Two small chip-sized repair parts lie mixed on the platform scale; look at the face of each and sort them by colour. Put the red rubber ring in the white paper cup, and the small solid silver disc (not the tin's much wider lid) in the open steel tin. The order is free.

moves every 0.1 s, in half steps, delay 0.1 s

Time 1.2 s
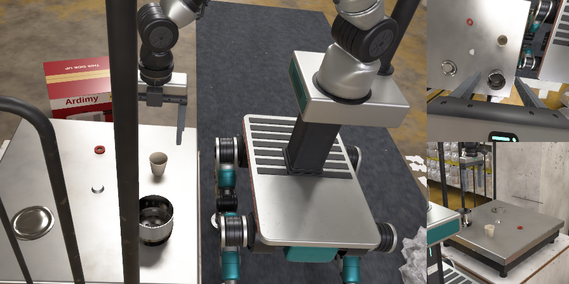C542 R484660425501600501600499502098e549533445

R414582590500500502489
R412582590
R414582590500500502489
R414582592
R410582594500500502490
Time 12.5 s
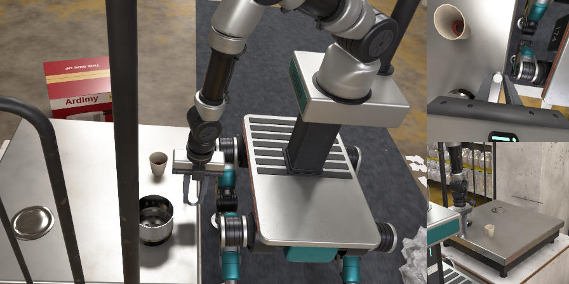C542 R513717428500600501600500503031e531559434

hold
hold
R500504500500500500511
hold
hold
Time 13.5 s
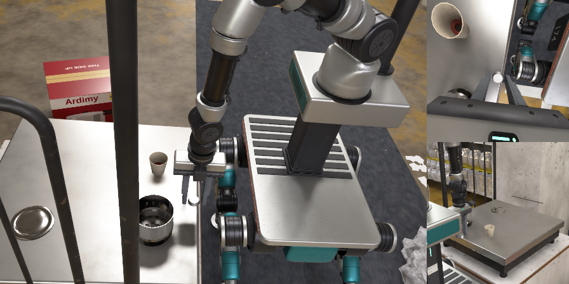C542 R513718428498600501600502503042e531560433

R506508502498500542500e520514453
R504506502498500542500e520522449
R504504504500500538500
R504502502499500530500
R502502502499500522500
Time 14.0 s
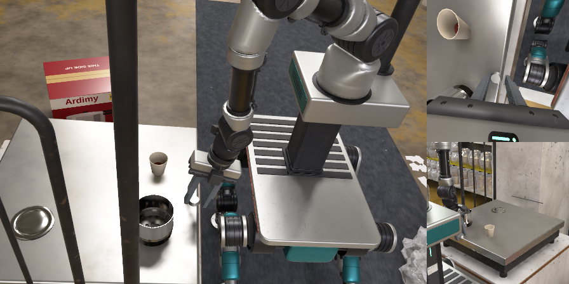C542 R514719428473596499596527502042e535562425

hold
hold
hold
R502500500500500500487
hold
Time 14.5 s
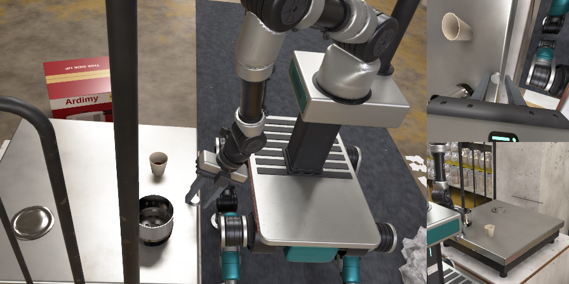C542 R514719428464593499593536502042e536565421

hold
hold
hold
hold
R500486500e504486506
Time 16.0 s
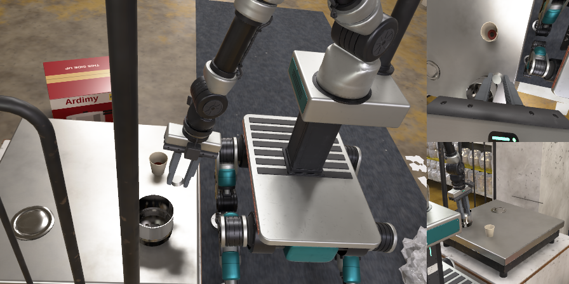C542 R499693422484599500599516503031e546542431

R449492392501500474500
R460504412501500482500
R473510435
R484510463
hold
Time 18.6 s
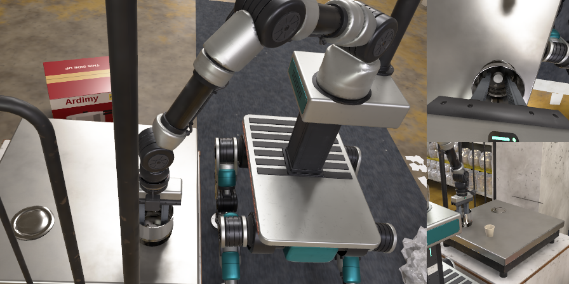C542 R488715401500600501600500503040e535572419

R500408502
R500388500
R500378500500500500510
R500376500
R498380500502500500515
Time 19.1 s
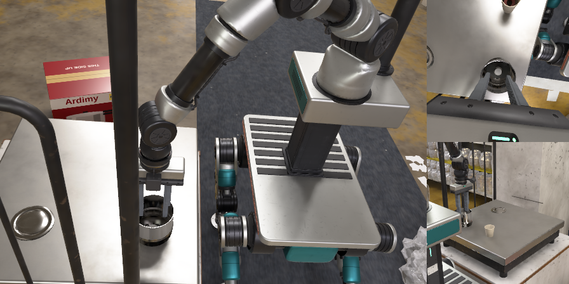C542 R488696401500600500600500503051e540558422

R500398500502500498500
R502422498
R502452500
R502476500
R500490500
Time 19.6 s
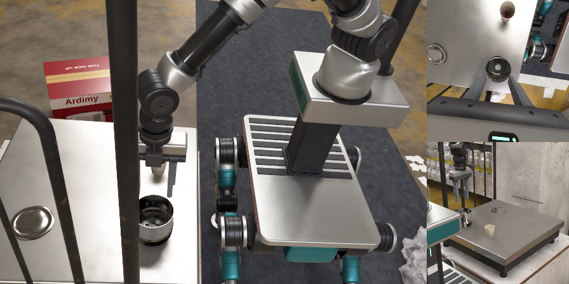C542 R488679401500600501600500503062e547547425

hold
hold
hold
hold
hold
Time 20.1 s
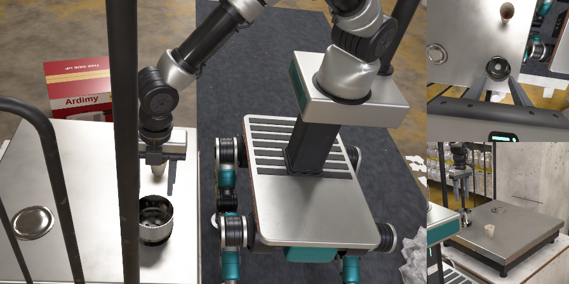C542 R488678401500600501600500503062e547546425

hold
hold
hold
hold
hold
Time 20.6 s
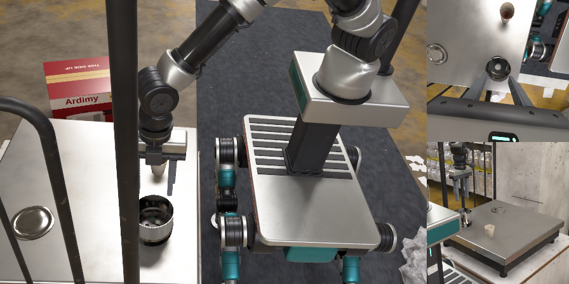C542 R488678401500600501600500503062e547546425

done
